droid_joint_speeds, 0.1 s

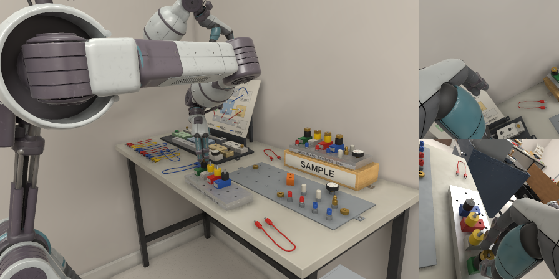R joints 103 1 -111 79 -69 105 28, 568 92 948, -4 -6 -100, -66 -75 7, 16, tips 21 39 153, 34 75 154, 9 76 154. L joints 91 35 -45 102 52 -105 45, 753 159 1325, 0 0 -100, -100 0 0, 119, tips 22 14 152, 30 -130 154, 6 -130 154. Torso joints 534. Camera -125 -869 1372, 58 76 -29, 78 -62 -7

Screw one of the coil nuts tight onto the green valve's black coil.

[-0.16, 0.38, 0.25, -0.09, 0.64, -0.60, 1.51, 1.00, 0.000, 0.000, 0.000, 0.000, 0.000, 0.000, 0.000, 0.000, 0.000, 0.00, 0.00, 0.00, 0.00, 0.00, 0.00, 0.00, 0.00, 0.000, 0.000, 0.000, 0.000, 0.000, 0.000, 0.000, 0.000, 0.000, 0.000]
